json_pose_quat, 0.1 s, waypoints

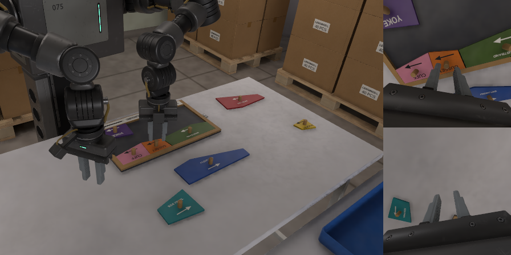R 596 -242 99, 0 0 -100, -88 -47 0, 28. L 512 26 49, 0 0 -100, 59 81 0, 28. Base. Camera 1181 -538 691, -56 60 -57, 69 72 8
{"right": {"position": [0.596, -0.242, 0.099], "rotation": [0.002, -0.857, 0.515, -0.001], "gripper": 0.028}, "left": {"position": [0.512, 0.026, 0.049], "rotation": [0.000, 0.310, 0.951, -0.001], "gripper": 0.028}, "base": [0.000, 0.000, 0.000]}

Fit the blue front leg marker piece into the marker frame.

{"right": {"position": [0.595, -0.241, 0.099], "rotation": [-0.001, -0.859, 0.512, 0.001]}, "left": {"position": [0.527, 0.034, 0.069], "rotation": [0.001, 0.311, 0.950, -0.001]}, "base": [0.000, 0.000, 0.001]}
